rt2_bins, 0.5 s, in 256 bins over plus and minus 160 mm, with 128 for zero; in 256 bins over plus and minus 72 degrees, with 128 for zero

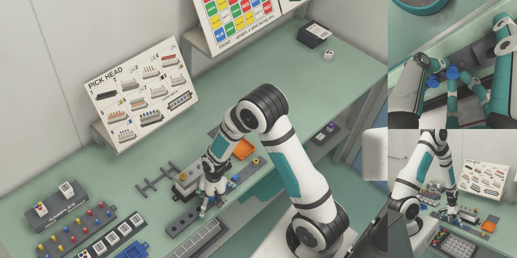R 453 -45 25, 0 0 -100, 100 -5 0, 26, tips 0 -21 145, 92 -30 144, 12 17 146, -12 16 146, -99 -32 141. Camera -5 597 1409, 41 -48 -78, -76 -65 0

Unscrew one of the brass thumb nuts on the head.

0 129 127 153 128 128 119 198 128 128 128 138 125 120 128 128 128 128 128 128 121 126 122
